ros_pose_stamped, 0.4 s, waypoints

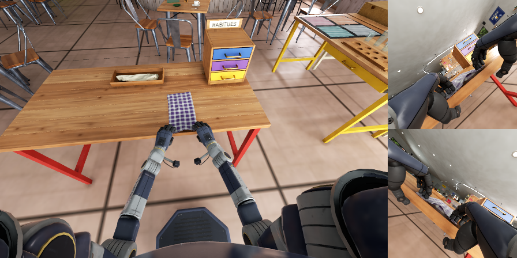R 559 -67 -10, 67 25 -70, 66 24 71, 47, tips 15 17 124, 21 79 126, 4 79 126, -13 77 122, -28 79 109. L 555 67 -9, 67 -24 -70, -66 23 -71, 39, tips 15 -23 124, 21 -77 125, 4 -77 125, -13 -74 122, -28 -75 109. Base. Head -6 54. Camera 103 -7 661, 58 -6 -81, -10 -100 0
right_pose: {position: {x: 0.5587, y: -0.0667, z: -0.0104}, orientation: {x: 0.528, y: 0.756, z: 0.317, w: 0.221}}
right_gripper: {position: 0.0467}
right_thumb: {thumb_x: 0.0149, thumb_y: 0.0173, thumb_z: 0.1243}
right_index: {index_x: 0.0210, index_y: 0.0789, index_z: 0.1255}
right_middle: {middle_x: 0.0038, middle_y: 0.0790, middle_z: 0.1256}
right_ring: {ring_x: -0.0125, ring_y: 0.0771, ring_z: 0.1219}
right_little: {little_x: -0.0276, little_y: 0.0794, little_z: 0.1090}
left_pose: {position: {x: 0.5546, y: 0.0671, z: -0.0087}, orientation: {x: -0.532, y: 0.753, z: -0.315, w: 0.224}}
left_gripper: {position: 0.0388}
left_thumb: {thumb_x: 0.0152, thumb_y: -0.0229, thumb_z: 0.1239}
left_index: {index_x: 0.0212, index_y: -0.0765, index_z: 0.1254}
left_middle: {middle_x: 0.0040, middle_y: -0.0768, middle_z: 0.1252}
left_ring: {ring_x: -0.0127, ring_y: -0.0739, ring_z: 0.1217}
left_little: {little_x: -0.0278, little_y: -0.0754, little_z: 0.1094}
base: {forward: 0.0000, left: 0.0000, turn_left: 0.000}
head: {pan: -0.098, tilt: 0.949}

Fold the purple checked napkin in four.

right_pose: {position: {x: 0.5515, y: -0.0645, z: -0.0067}, orientation: {x: 0.526, y: 0.755, z: 0.320, w: 0.225}}
right_gripper: {position: 0.0305}
right_thumb: {thumb_x: 0.0150, thumb_y: 0.0274, thumb_z: 0.1244}
right_index: {index_x: 0.0210, index_y: 0.0642, index_z: 0.1257}
right_middle: {middle_x: 0.0037, middle_y: 0.0767, middle_z: 0.1251}
right_ring: {ring_x: -0.0125, ring_y: 0.0647, ring_z: 0.1219}
right_little: {little_x: -0.0276, little_y: 0.0666, little_z: 0.1090}
left_pose: {position: {x: 0.5480, y: 0.0648, z: -0.0062}, orientation: {x: -0.532, y: 0.752, z: -0.317, w: 0.226}}
left_gripper: {position: 0.0260}
left_thumb: {thumb_x: 0.0152, thumb_y: -0.0279, thumb_z: 0.1246}
left_index: {index_x: 0.0213, index_y: -0.0661, index_z: 0.1257}
left_middle: {middle_x: 0.0039, middle_y: -0.0668, middle_z: 0.1257}
left_ring: {ring_x: -0.0127, ring_y: -0.0664, ring_z: 0.1218}
left_little: {little_x: -0.0279, little_y: -0.0681, little_z: 0.1093}
base: {forward: 0.0000, left: 0.0002, turn_left: 0.000}
